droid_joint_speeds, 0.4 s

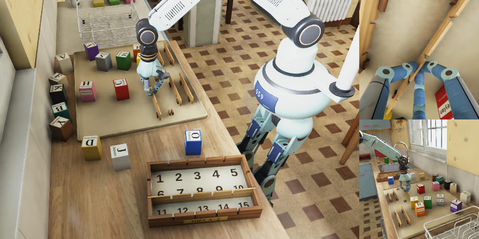R joints 15 43 84 1 49 -6, 561 -148 43, 0 0 -100, 99 -16 0, 6, tips 0 -12 147, 9 5 148, -9 5 147. Torso joints 322. Base. Camera 863 754 764, -31 -66 -68, -90 43 0

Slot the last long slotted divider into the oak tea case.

[0.00, 0.00, 0.00, 0.00, 0.00, 0.00, 0.86, 0.000, 0.063, -0.043, -0.069, -0.039, -0.067, 0.069, -0.040, -0.066, 0.000, 0.000, 0.000, 0.000]
